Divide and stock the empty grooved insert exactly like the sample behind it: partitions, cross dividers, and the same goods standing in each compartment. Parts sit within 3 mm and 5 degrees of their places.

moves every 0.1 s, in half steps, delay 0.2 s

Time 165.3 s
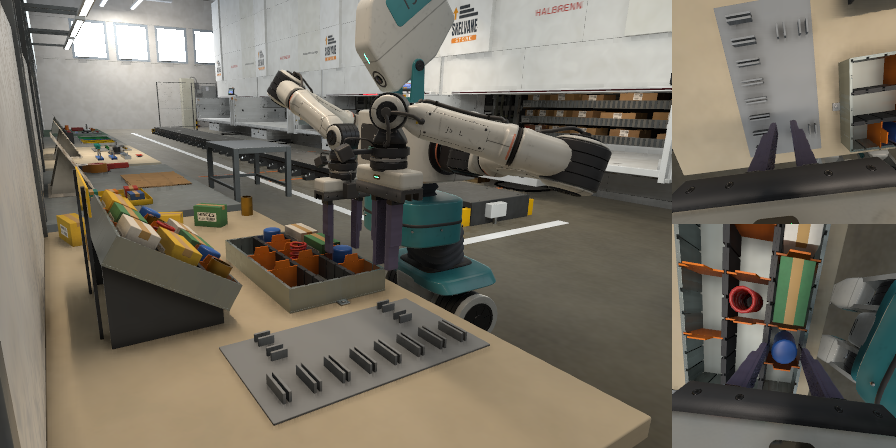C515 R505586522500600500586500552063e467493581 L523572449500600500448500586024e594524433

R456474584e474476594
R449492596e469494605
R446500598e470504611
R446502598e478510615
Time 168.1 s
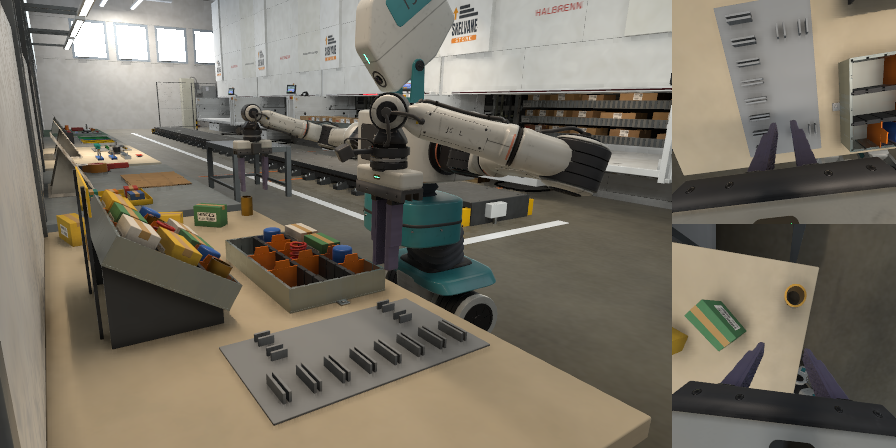C515 R427578667501600499585500552072e496532690 L523572449500600500448500586024e594524433

R456512577
R471518551
R484520524
R494516506
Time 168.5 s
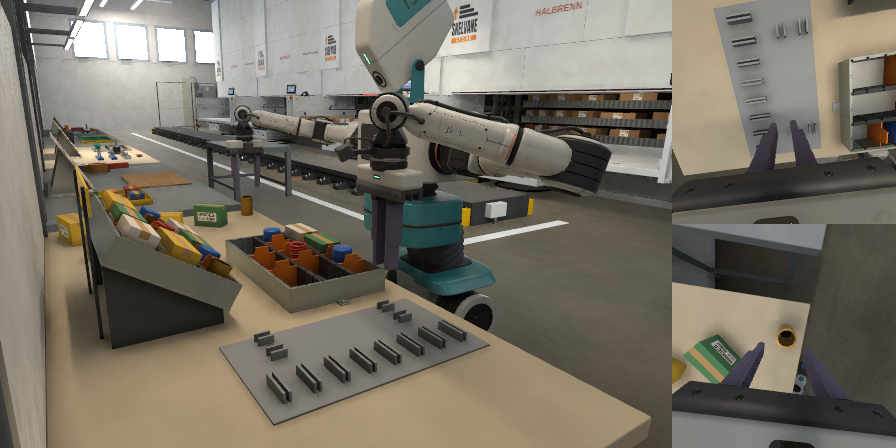C515 R418580685501600499586500552072e491527688 L523572449500600500448500586024e594524433

R498510501
hold
hold
hold
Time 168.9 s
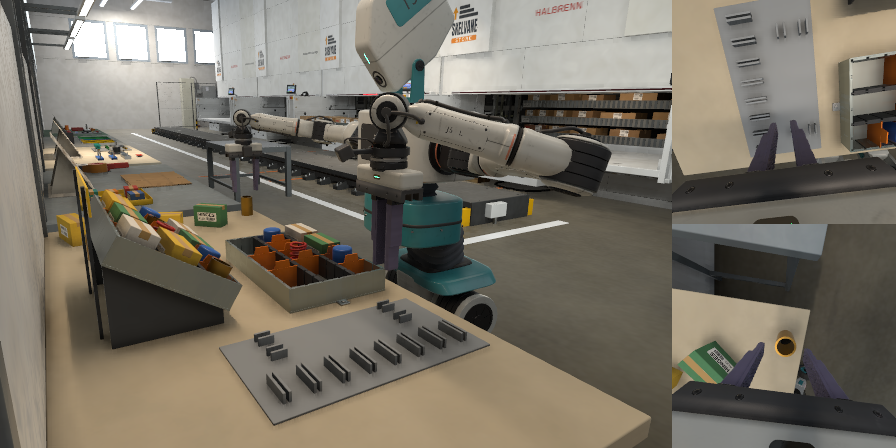C515 R416583687500600500585500552072e490527687 L523572449500600500448500586024e594524433

R501510502
R502522503
R502536503
R500540500
R502532499
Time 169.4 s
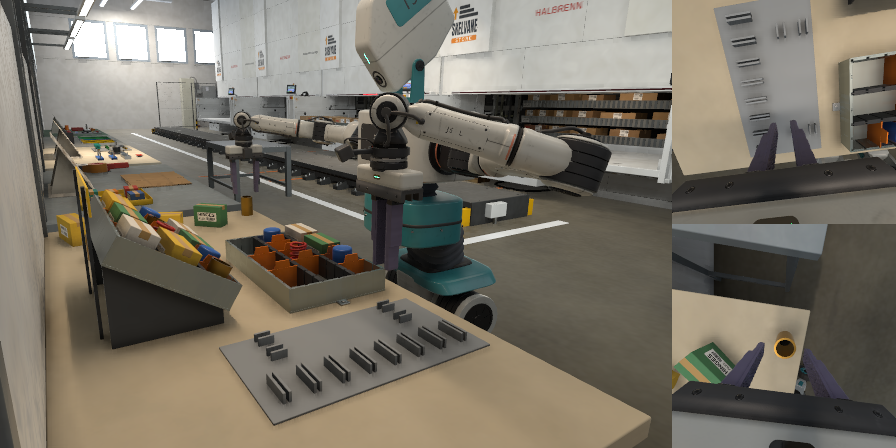C515 R417585687500600500586500552072e491528687 L523572449500600500448500586024e594524433

R500520500
R500510500
hold
hold
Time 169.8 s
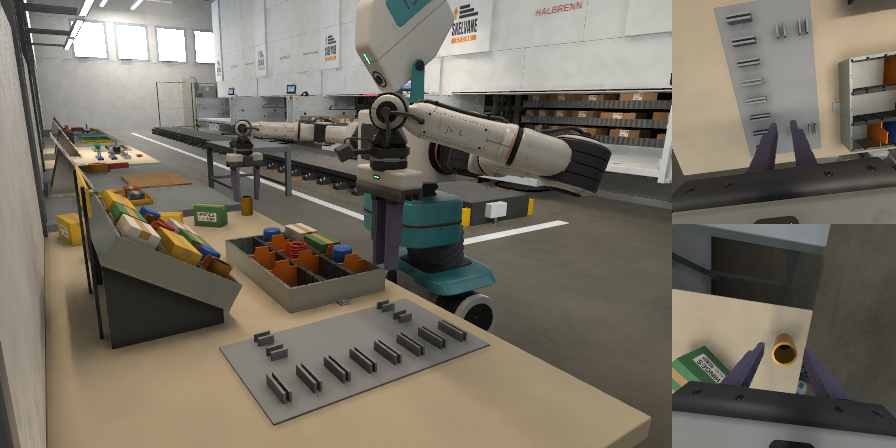C515 R417592687500600500586500552072e492528688 L523572449500600500448500586024e594524433

R500500500500500500460
R500500500500500500460
R500500500500500500460
hold
R500500500500500500460
R500500500500500500460
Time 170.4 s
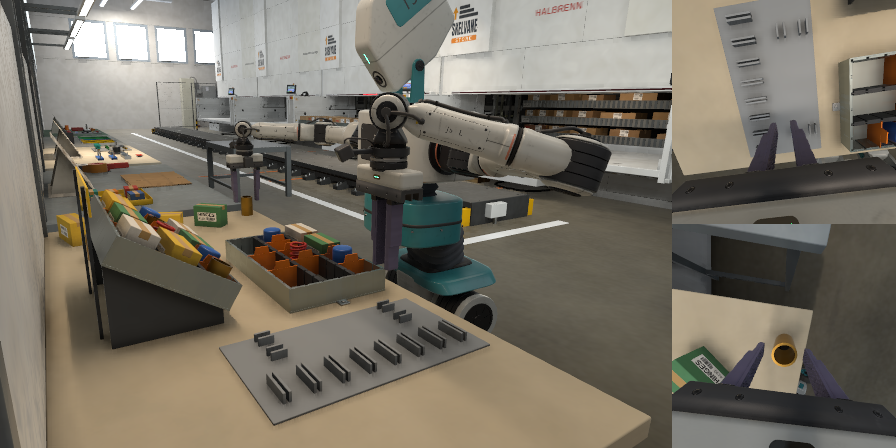C515 R417593687500600500586500552070e492529688 L523572449500600500448500586024e594524433

R500500500500500500490
R500500500500500500490
R500496500500500500490
R500484500
R500464496
R504438481
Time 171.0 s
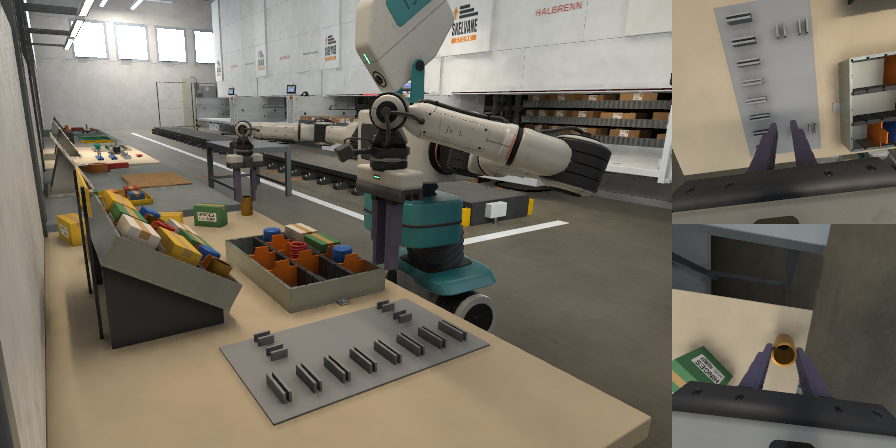C515 R417592687500600500586499552043e492529688 L523572449500600500448500586024e594524433

R513418464
R522422441
R528438424
R533456410
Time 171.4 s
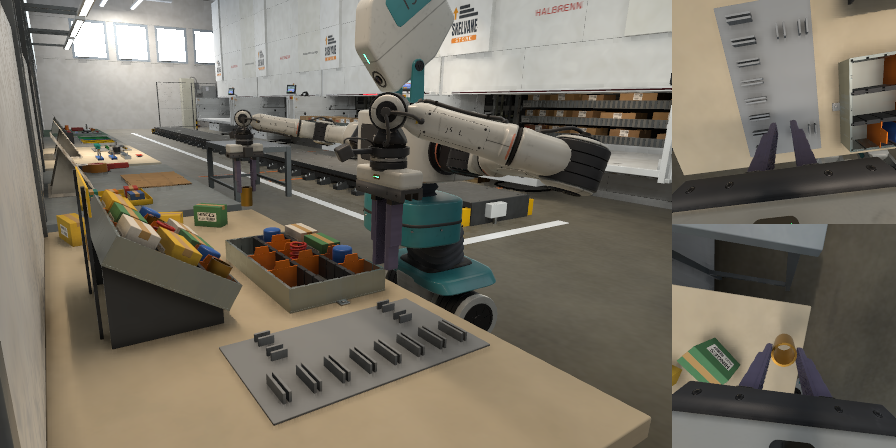C515 R418580683500600500585500552043e492528688 L523572449500600500448500586024e594524433

R536470404
R537480401
R538488398
R537492397
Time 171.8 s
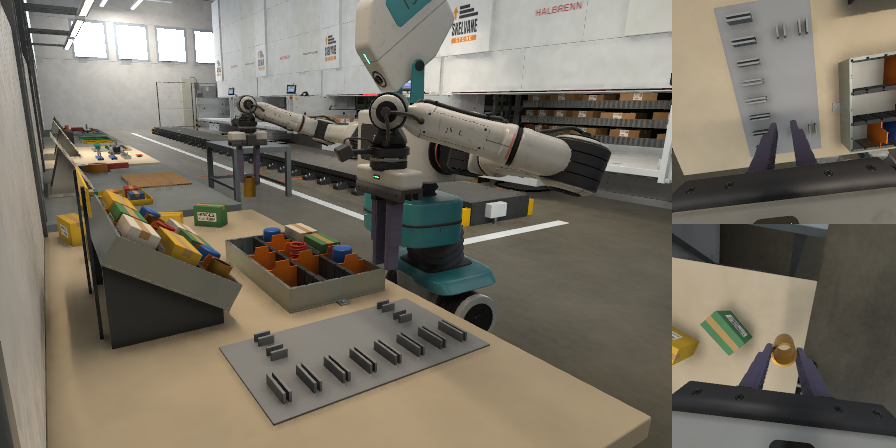C515 R425570665500600501586500552043e492527688 L523572449500600500448500586024e594524433

R537494397
R537496397e476476484
R538496396e474466481
R539496397e468462475
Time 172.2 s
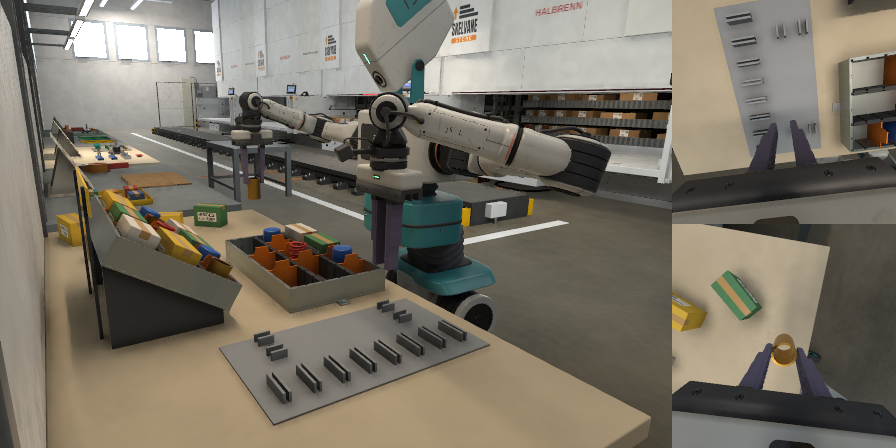C515 R433568642500600501586500552043e488525686 L523572449500600500448500586024e594524433

R538496398e465458470
R537496397e460452463
R537494397e457448454
R539496397e457448447
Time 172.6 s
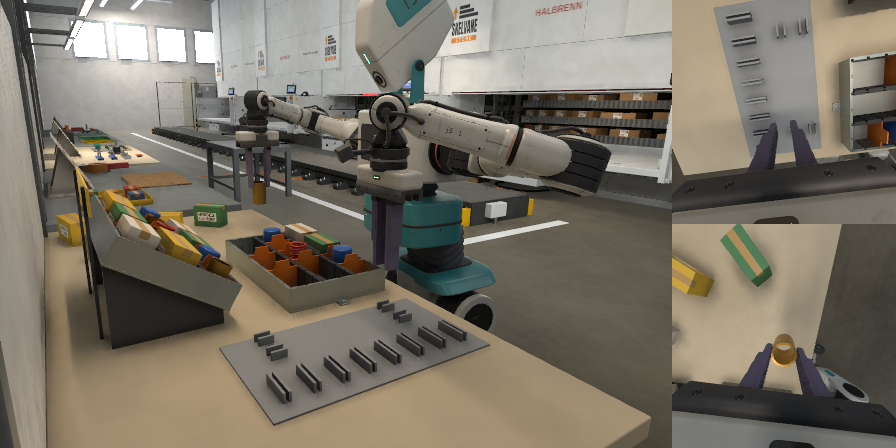C515 R441567620500600501586500552043e481516681 L524572449500600500448500586024e594524433

R538496396
R537496397
R537496397
R538496396e465452418
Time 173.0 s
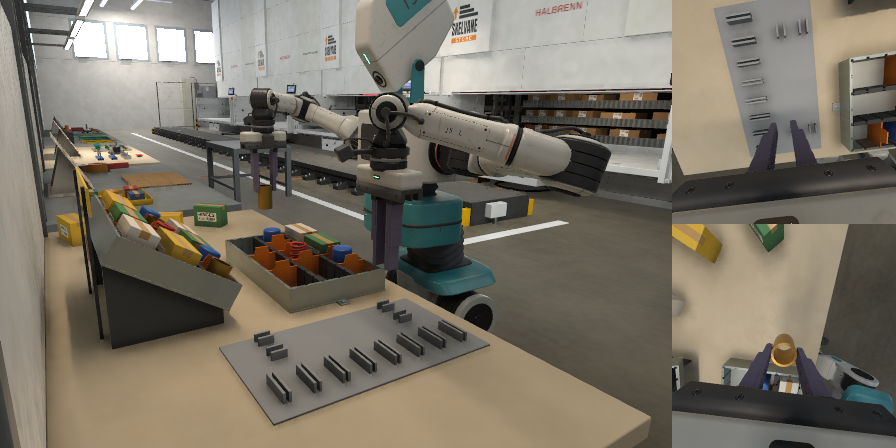C515 R448566598500600501585500552043e471505669 L523572449500600500448500586024e594524433

R538494396e470454410
R537494397e475462407
R537496397e479468402
R537496397e485474401
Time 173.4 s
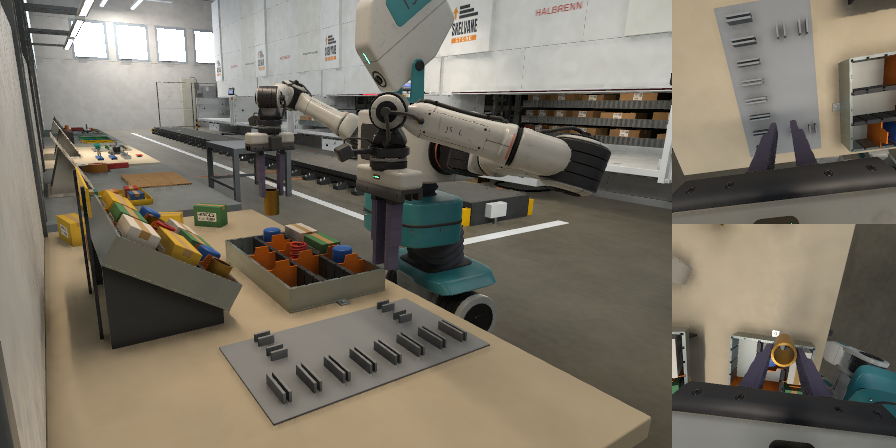C515 R456566576500600501585500552043e463495650 L523572449500600500448500586024e594524433

R537500401e490480402
R530514417e492492420
R521526440e493500440
R510526468
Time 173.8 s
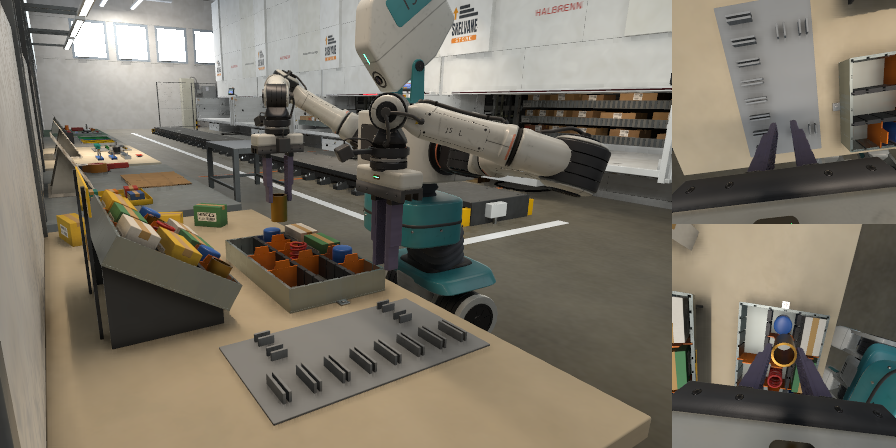C515 R464565554500600501585500552043e459489627 L523572449500600500448500586024e594524433

R503518489
R500510500
R500504500
hold
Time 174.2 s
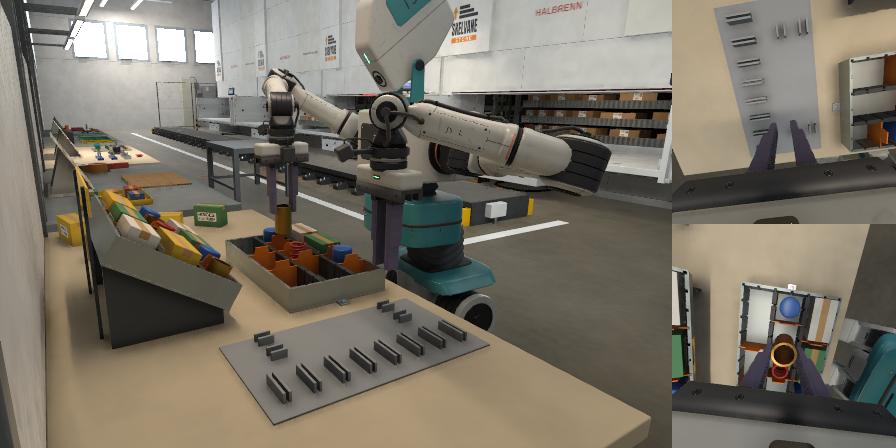C515 R467570545500600501585500552043e458489618 L523572449500600500448500586024e594524433

R500500500
hold
hold
R503512501
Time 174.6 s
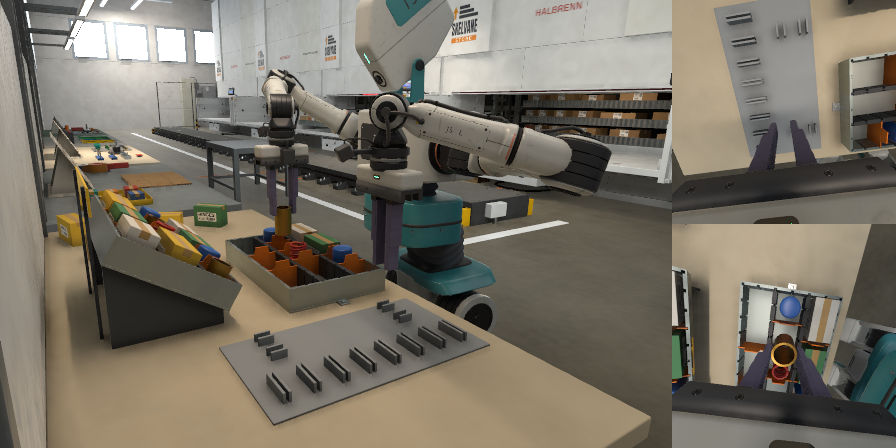C515 R467571545500600500586500552043e458490619 L523572449500600500448500586024e594524433

R503530501
R501550502
R503560501497500499500
R501562502
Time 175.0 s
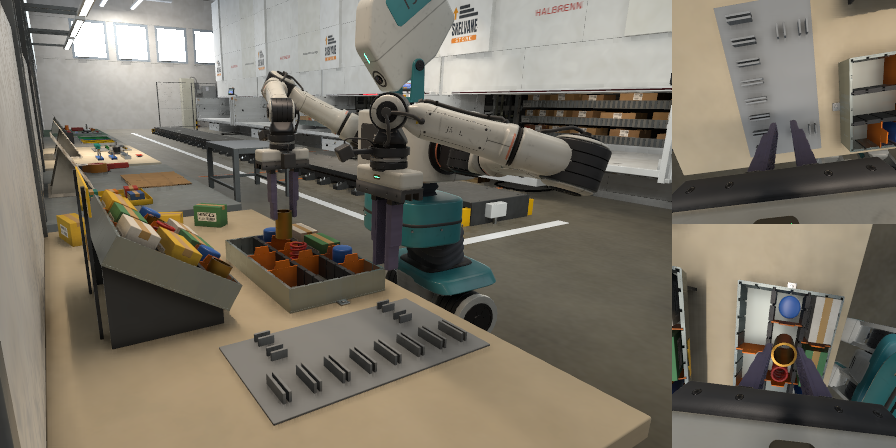C515 R467575546500600500586500552043e457491618 L523572449500600500448500586024e594524433

R501554502500500500500e493518488
R500538500
R500520500
R500508500
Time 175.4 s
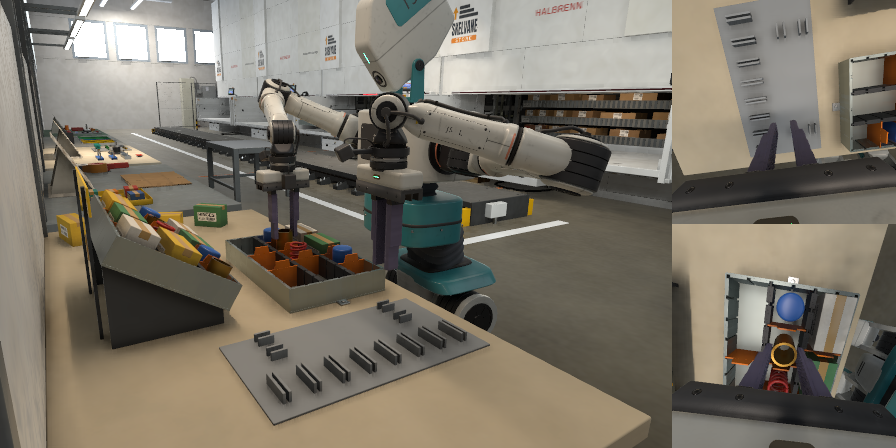C515 R468588546500600500586500552043e455497616 L523572449500600500448500586024e594524433

hold
hold
hold
R500500500500500500514
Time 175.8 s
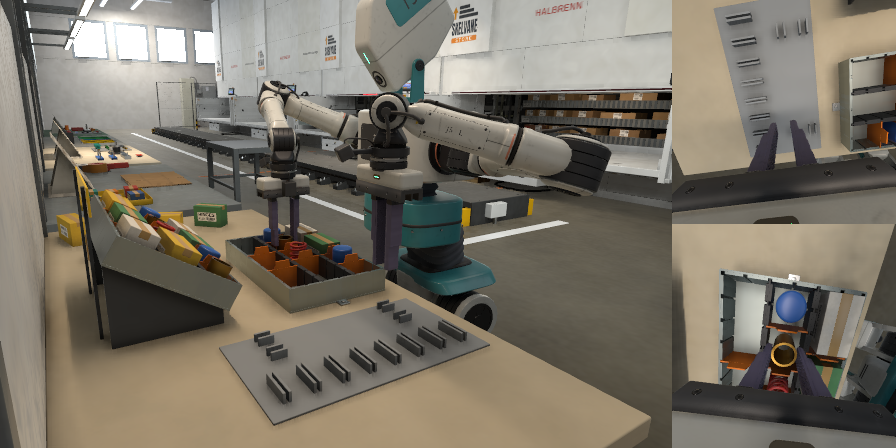C515 R468591546500600500586500552043e454498615 L523572449500600500448500586024e594524433

hold
hold
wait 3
R501490502
R498476504
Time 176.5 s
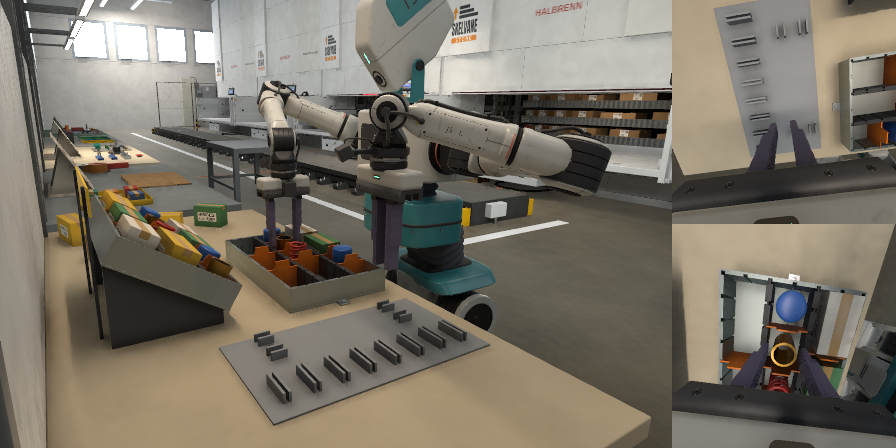C515 R468591546500600500586500552057e454498615 L523572449500600500448500586024e594524433

R486460518500498500500
R467446542500496500500
R452450563500492500503
R443468578500486500500e512504590
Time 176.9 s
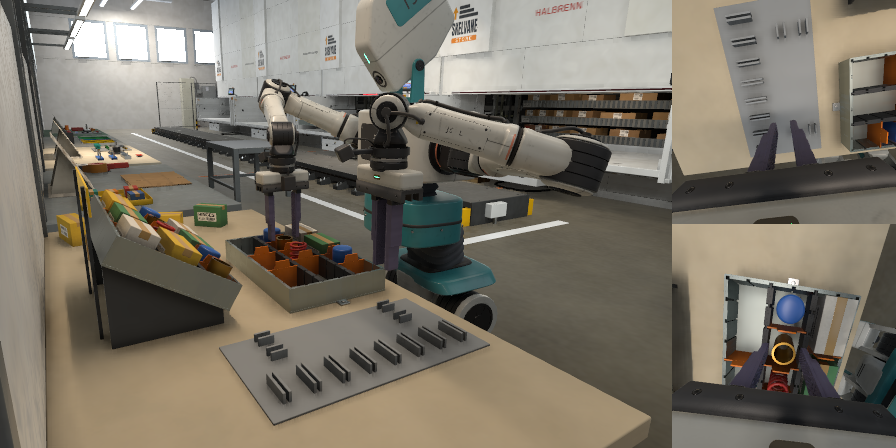C515 R466586548500600500585500552057e455496619 L524572449500600500448500586024e594524433

R437486584502480499510e513514591
R434494587503478501500e514522583
R432498588501478502507e519526578
R435500588501478502500e521526572
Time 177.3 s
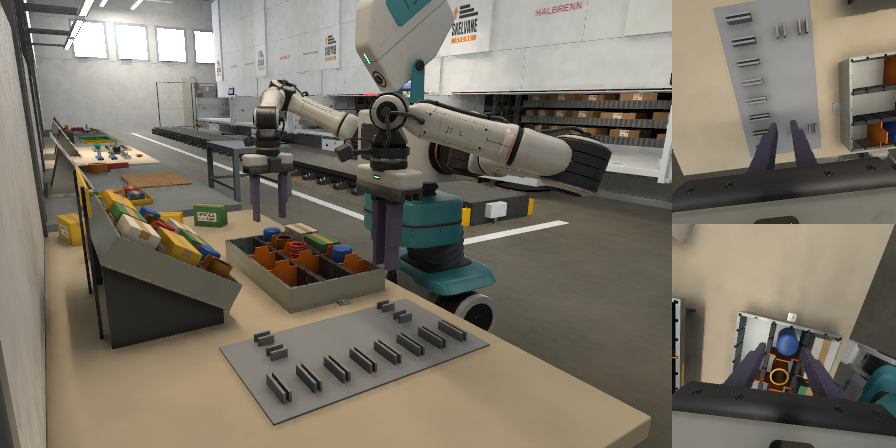C515 R454579564500600499579500561067e457497638 L523572449500600500448500586024e594524433

R435500588503476501506e523526566
R434498587503476501500e523528559
R432500588503478501500e523526552
R434500587501478502500e522522543
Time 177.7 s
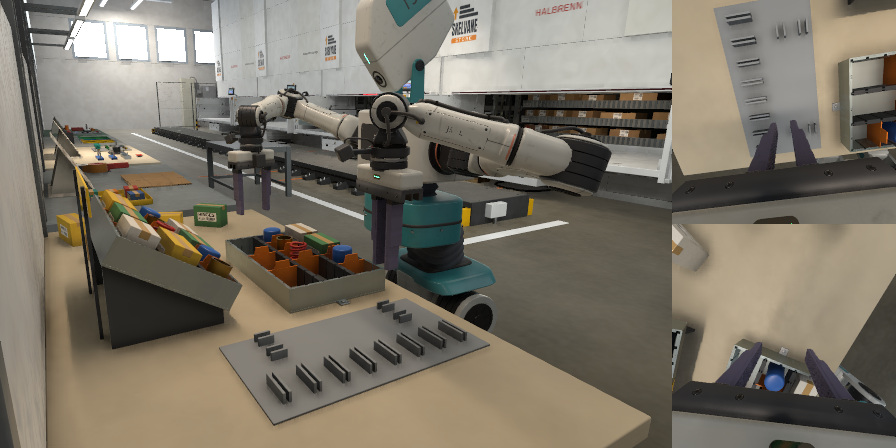C515 R440578583500600499568500574080e462503655 L523572449500600500448500586024e594524433

R434498587501478502500e521520537
R434498587503478501500e518516529
R434500587503476501505e513514520
R434498587501476502500e510512515
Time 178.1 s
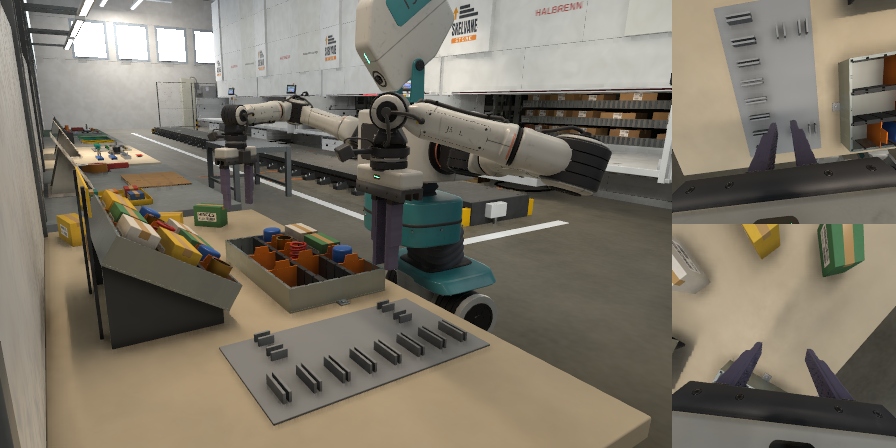C515 R425578603500600499554501584080e467509666 L523572449500600500448500586024e594524433

R434498587501478502500
R434498587501478502500
R434500587501478502497
R432500588503480501500
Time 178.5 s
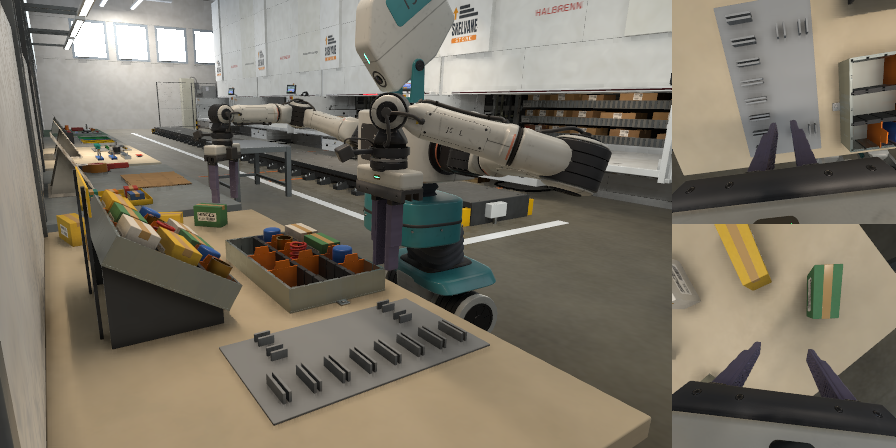C515 R411578622501600499538500592085e470512669 L524572449500600500448500586024e594524433

R439504579503484501500
R448512564501490502500
R464518544
R483520518
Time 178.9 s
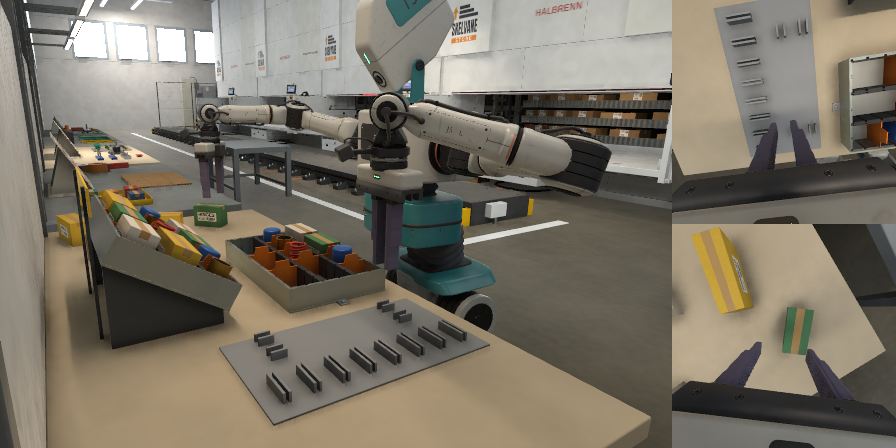C515 R397578641501600499524500597082e467513667 L523572449500600500448500586024e594524433

R494516502
R499510498
hold
hold
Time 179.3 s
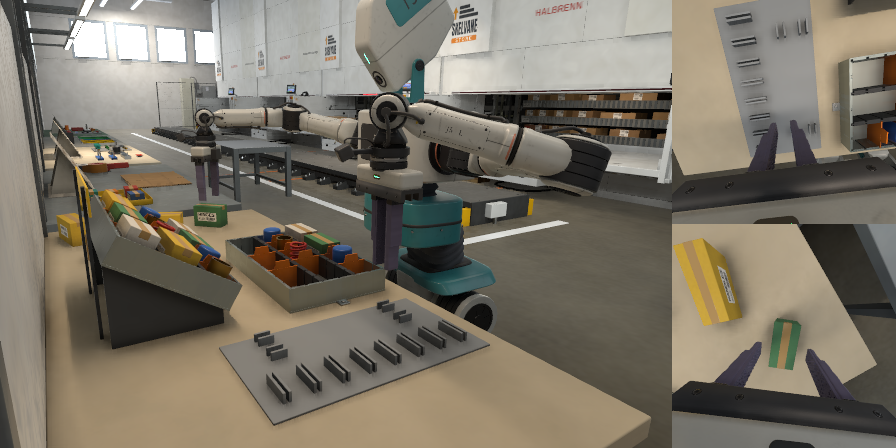C515 R393582647501600499523500597082e465515665 L523572449500600500448500586024e594524433

hold
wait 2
R502510499e500496500
R502524499
R502536499
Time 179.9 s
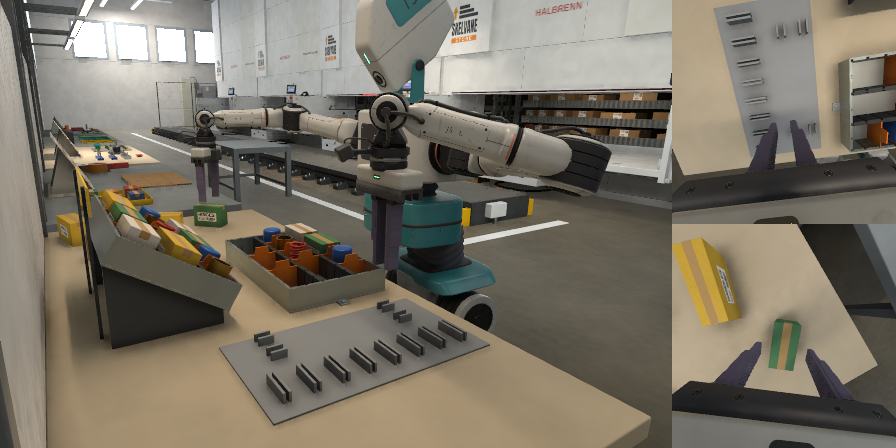C515 R393582647500600500523500597082e465515665 L523572449500600500448500586024e594524433

R501542502
R501534502
R500522500
hold
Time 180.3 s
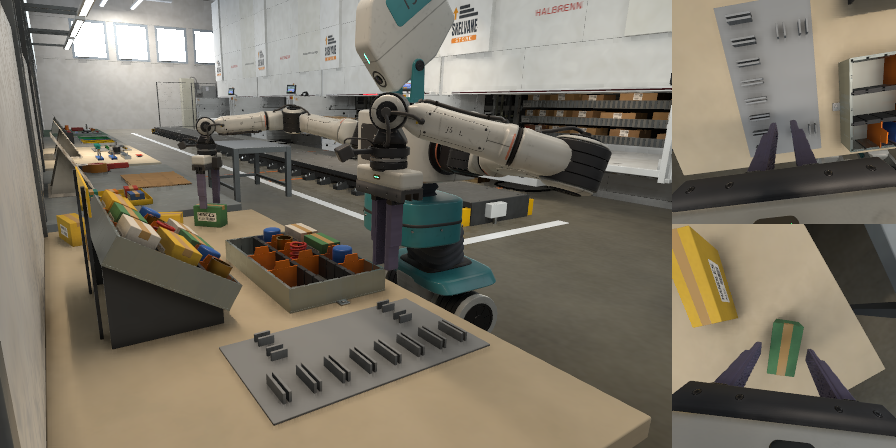C515 R393591647500600500523500597082e465517666 L523572449500600500448500586024e594524433

hold
R499500498501500502460
R500500500500500500460
R500500500500500500460
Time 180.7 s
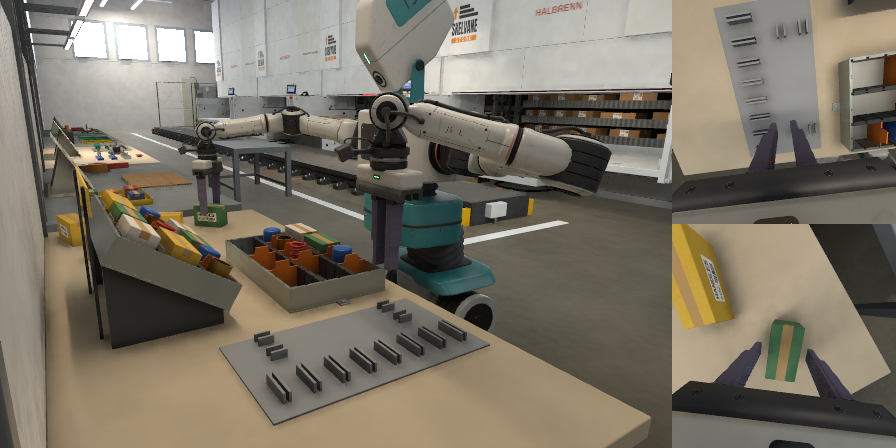C515 R393592647500600500523500597082e465517666 L523572449500600500448500586024e594524433

hold
R500500500500500500460
R500500500500500500460
R500498500500500500490
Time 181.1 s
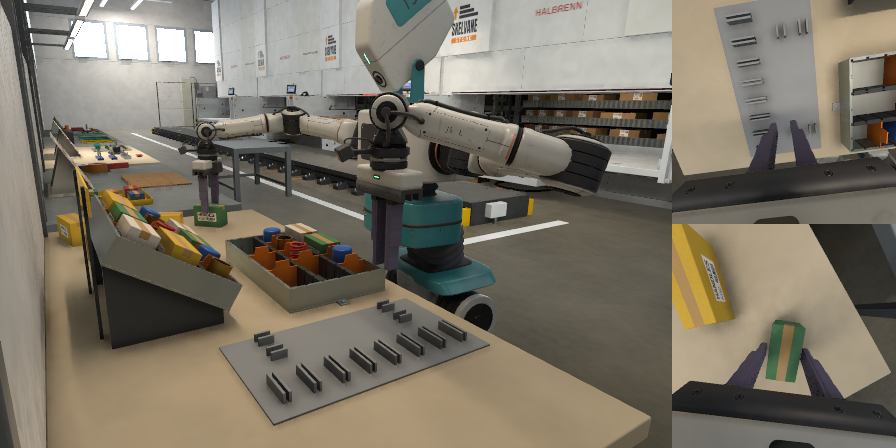C515 R393593647500600500523500597053e465517666 L523572449500600500448500586024e594524433

R500484500500500500490
R502464496500500500490
R510436482
R518418465500502500500
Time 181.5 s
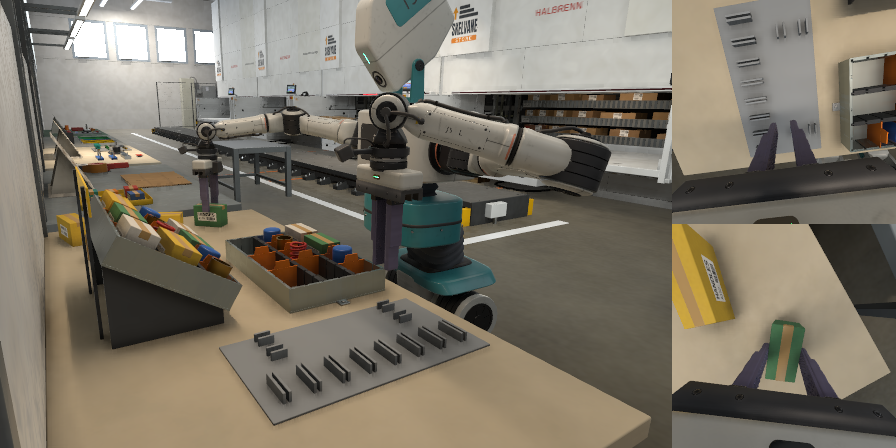C515 R393592647500600500523500597053e465517666 L523572449500600500448500586024e594524433

R530422446500504500500
R538438429500508500500e507474500
R545456417499514498500e504474495
R550468410499516498500
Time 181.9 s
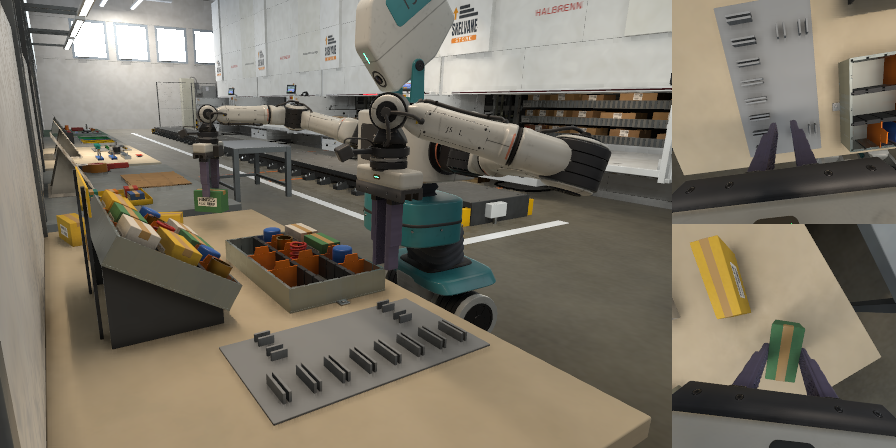C515 R397576640500600500524500597053e467512667 L523572449500600500448500586024e594524433

R550480407499518498500
R550488407499518498500
R551492404499518498500
R551494404499518498500e486478471
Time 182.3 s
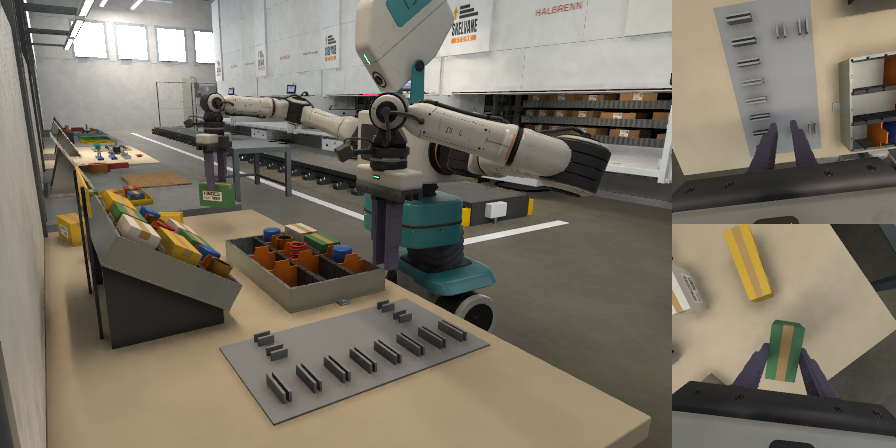C515 R407569620500600500536500593053e467508665 L523572449500600500448500586024e594524433

R551494404500518500500e485474465
R552494406498518501500e484474460
R550494407497518499500
R549494405499518498500
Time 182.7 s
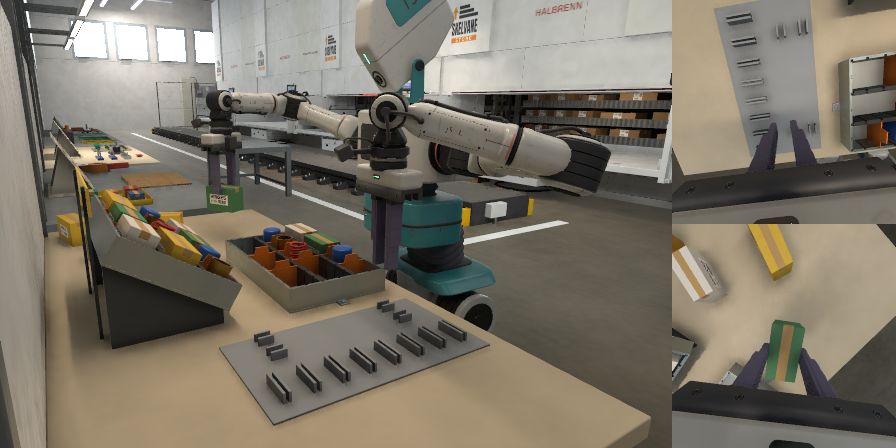C515 R418568599500600501549499587053e464503658 L523572449500600500448500586024e594524433

R552494406499518498500
R550494407498520501500
R550494407498520501500e488472432
R549494405499518498500e490472424
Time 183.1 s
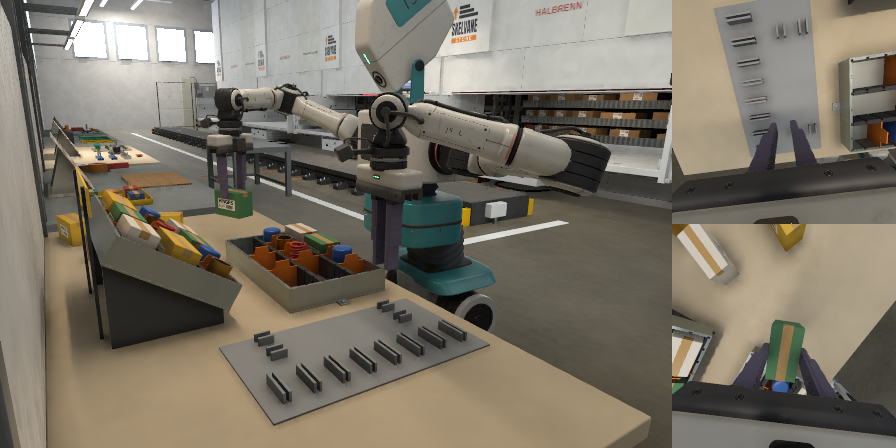C515 R429567579500600501560499580053e460498647 L523572449500600500448500586024e594524433

R549494405499518498500e493476422
R550496407500518500500e497480419
R550494407498518501500e503480418
R552494406497518499500
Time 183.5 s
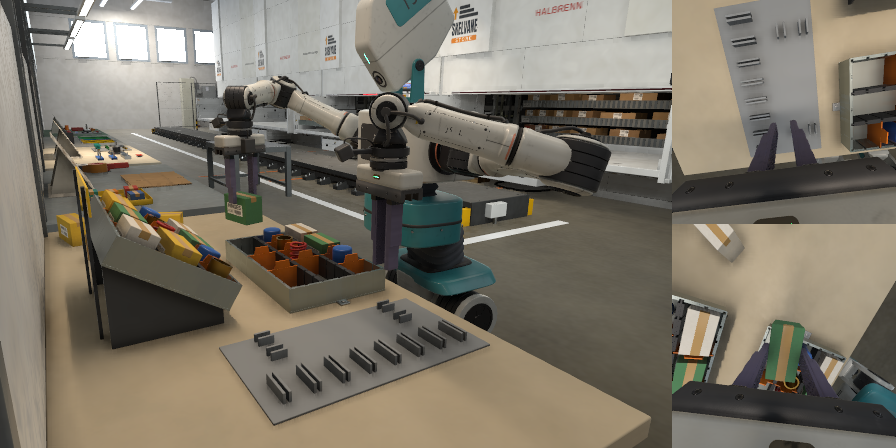C515 R440566558500600501571499570053e457493630 L523572449500600500448500586024e594524433

R550494407498518501500
R550494407500518500500
R549494405500514500500
R548500411498510501500
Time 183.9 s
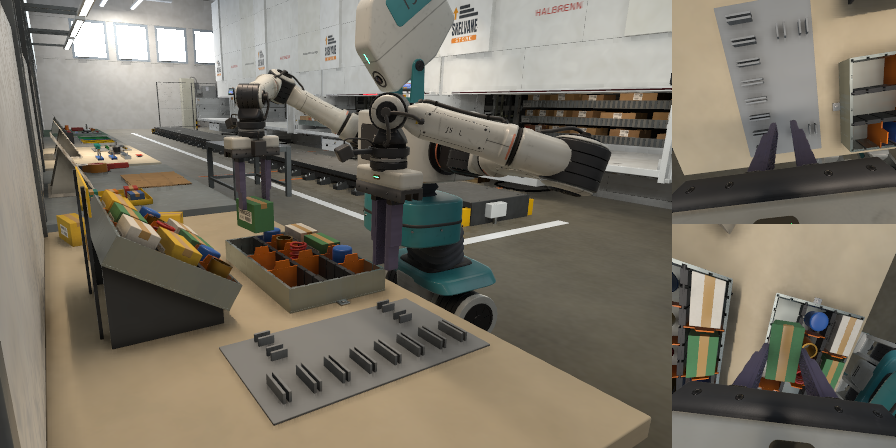C515 R451566537500600501581500559053e458490611 L523572449500600500448500586024e594524433

R540512428498506501500e521504432
R528524447e516508450
R515526472e506510472
R505518492e500508493
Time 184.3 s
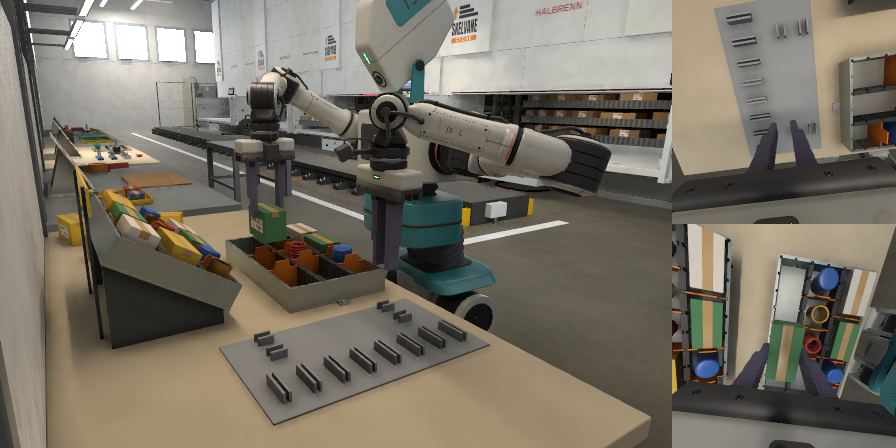C515 R461566518500600501585500552053e463490592 L523572449500600500448500586024e594524433

R500510500e498504501
hold
hold
hold
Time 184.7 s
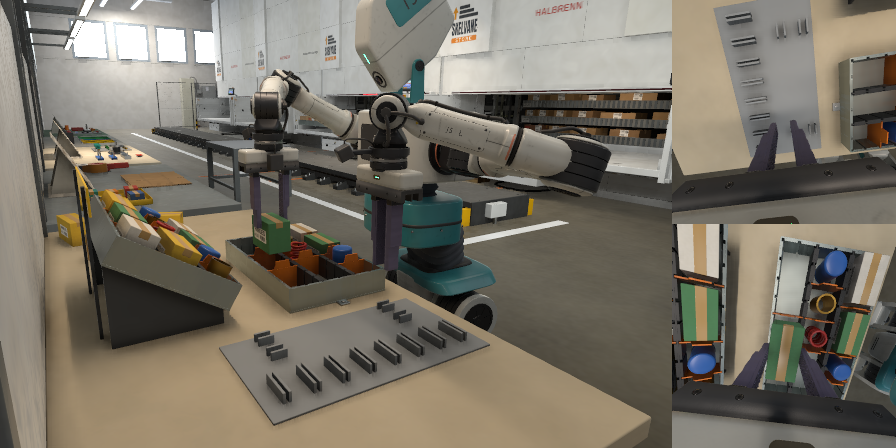C515 R463571514500600500585500552053e464492588 L523572449500600500448500586024e594524433

R498514501
R500532500500502500500
R500550500
R500562500
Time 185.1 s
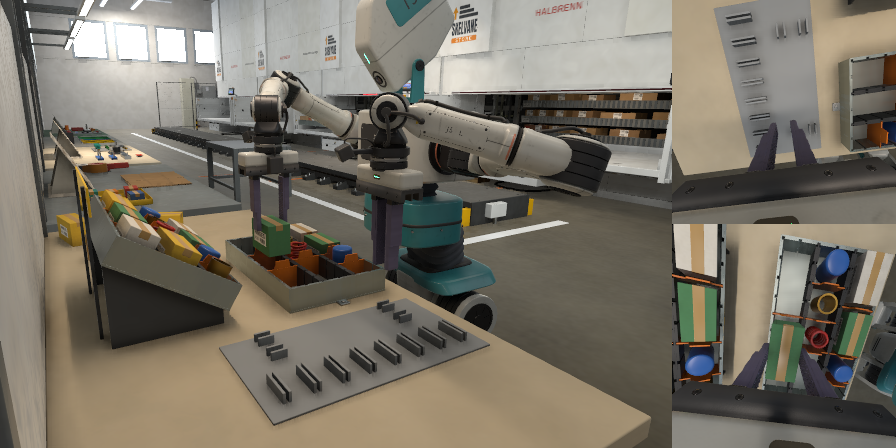C515 R463574514500600500586500552053e463492588 L523572449500600500448500586024e594524433

R500562500
R501554502
R503538501
R502522499
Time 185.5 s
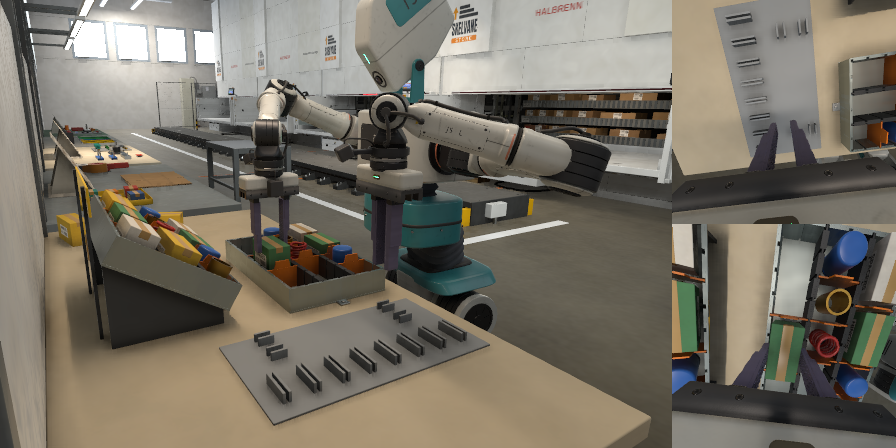C515 R463587514500600500586500551053e461498586 L523572449500600500448500586024e594524433

R500508500
hold
hold
R500500500497500499514
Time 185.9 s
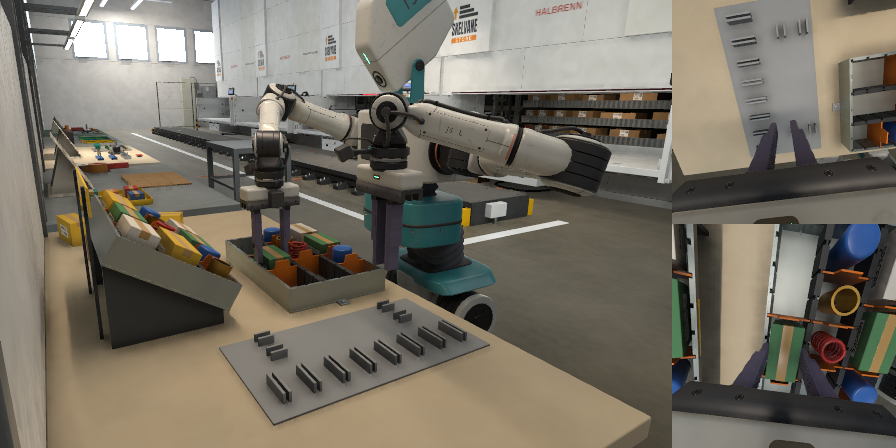C515 R463591514500600500586500551053e460501585 L523572449500600500448500586024e594524433

hold
R499500498500500500500
hold
hold
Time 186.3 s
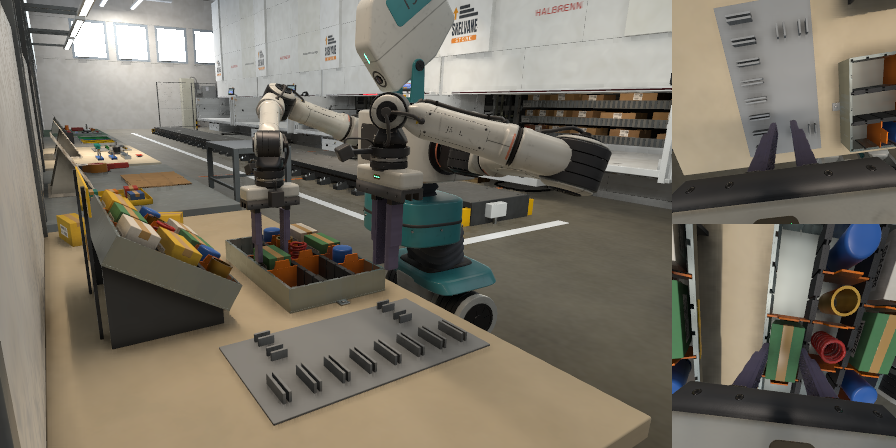C515 R463591514500600499586500551053e460501586 L523572449500600500448500586024e594524433

R501500502
R501492502
R500476500
R491458508
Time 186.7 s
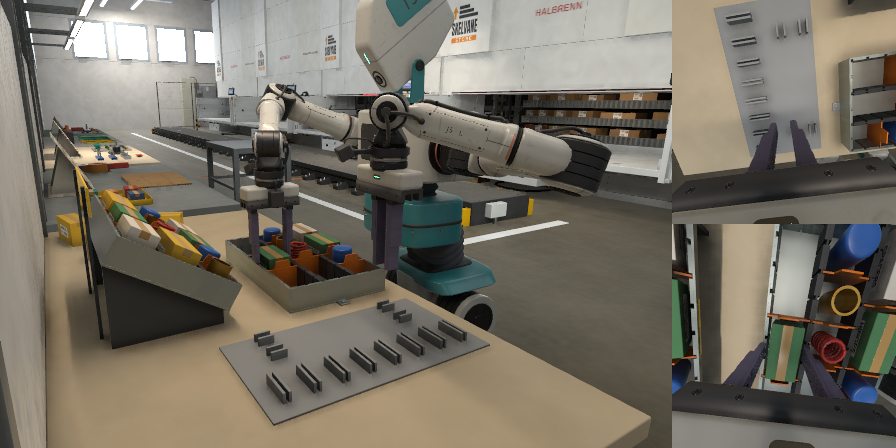C515 R463591514500600500586500551067e460501586 L523572449500600500448500586024e594524433

R474442523500498500500e500468531
R457446544503492501504
R438470563504486502500
R425490573507480503500
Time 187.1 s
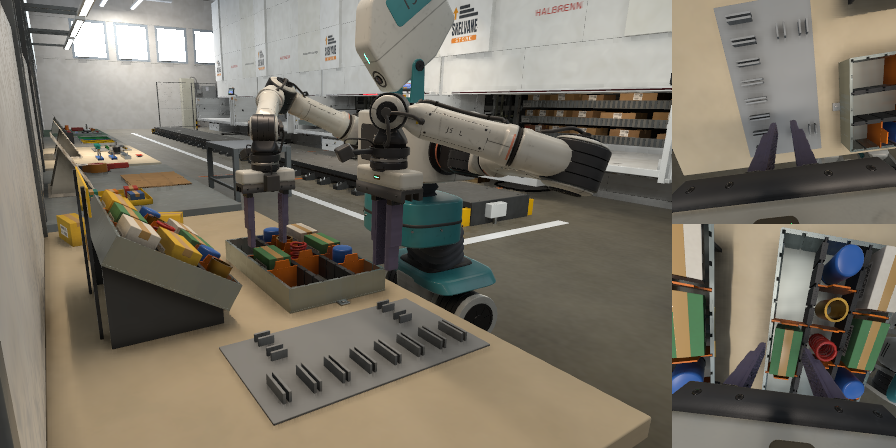C515 R459581517499600500585501552067e461497590 L523572449500600500448500586024e594524433

R420498576508474505500
R422500575509472506504
R422500575507472507500e490500551
R422498575507472507503
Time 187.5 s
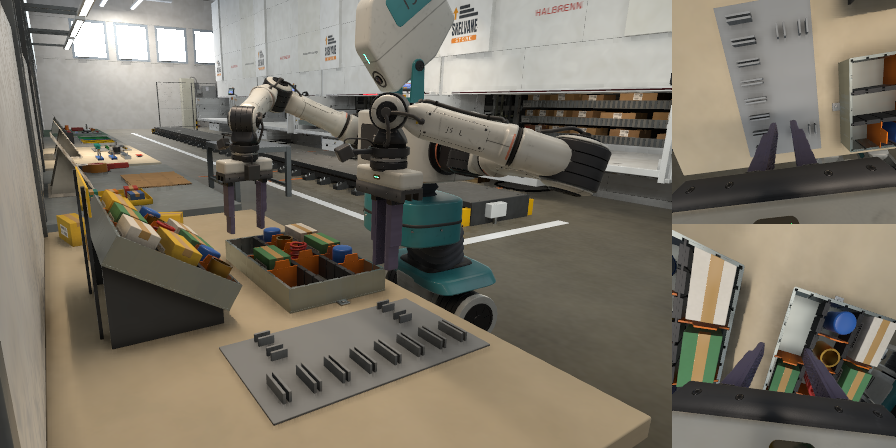C515 R443579534497600504575500566075e457496602 L523572449500600500448500586024e594524433

R422496575508472509500
R421498573508472509503
R421498573505472508500
R419498574505472508500
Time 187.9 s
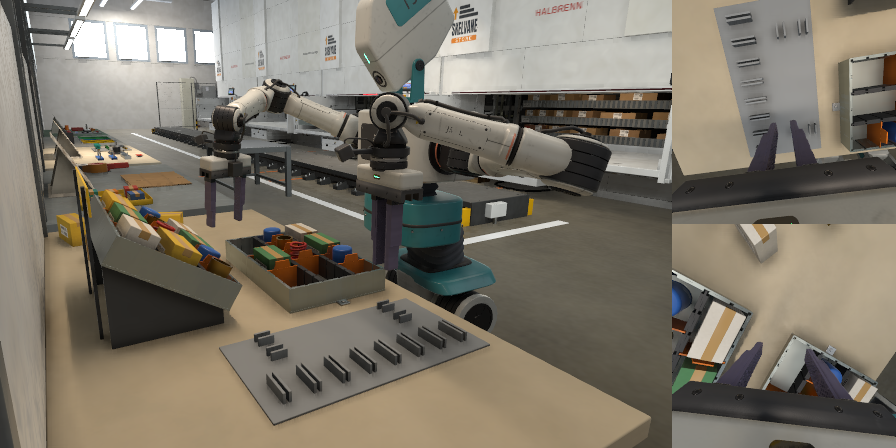C515 R426578550490599507559500581081e455497615 L523572449500600500448500586024e594524433

R419498574506472510500e502504548
R421498573505472511500e504504547
R420496572504472510500e505510549
R420498572504472510500e504514547
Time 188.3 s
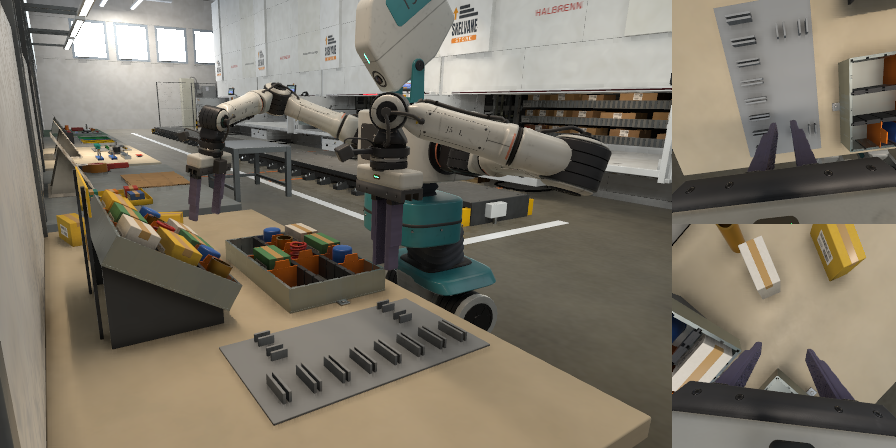C515 R408578567482598508540500592081e454499626 L523572449500600500448500586024e594524433

R422500571504472510500e504516545
R423498572502472511500e506514543
R420496572502472511500e507518541
R420496572502472511500e502524534
